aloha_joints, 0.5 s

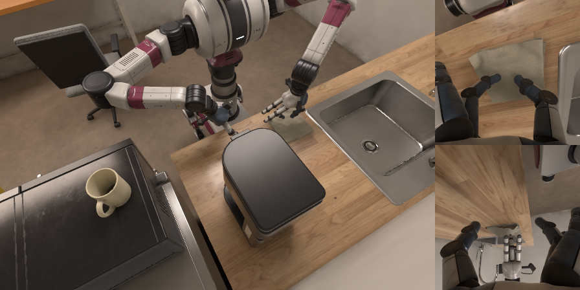R joints 97 71 84 133 -84 -52 -106, 424 -162 983, 16 56 -82, -96 26 0, 99, tips 0 -59 145, 23 102 129, 0 57 146, -23 100 131. L joints 133 12 42 105 128 49 131, 487 68 964, -1 -2 -100, 37 93 -3, 22, tips 0 21 145, 23 -101 130, 0 -19 147, -23 -102 129. Torso joints 212. Camera 886 -437 1723, -47 20 -86, 46 88 -5
[2.320, 0.204, 0.737, 1.834, 2.226, 0.861, 2.287, 0.17, 0.000, 0.021, 0.145, 0.023, -0.101, 0.130, 0.000, -0.019, 0.147, -0.023, -0.102, 0.129, 1.685, 1.240, 1.466, 2.321, -1.460, -0.910, -1.852, 0.79, 0.000, -0.059, 0.145, 0.023, 0.102, 0.129, 0.000, 0.057, 0.146, -0.023, 0.100, 0.131, 0.212]

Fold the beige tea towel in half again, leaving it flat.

[2.279, 0.166, 0.682, 1.842, 2.206, 0.759, 2.418, 0.18, 0.000, 0.021, 0.145, 0.023, -0.104, 0.128, 0.000, -0.020, 0.147, -0.023, -0.102, 0.129, 1.685, 1.240, 1.466, 2.322, -1.460, -0.910, -1.852, 0.79, 0.000, -0.060, 0.145, 0.023, 0.101, 0.130, 0.000, 0.058, 0.146, -0.023, 0.104, 0.128, 0.212]
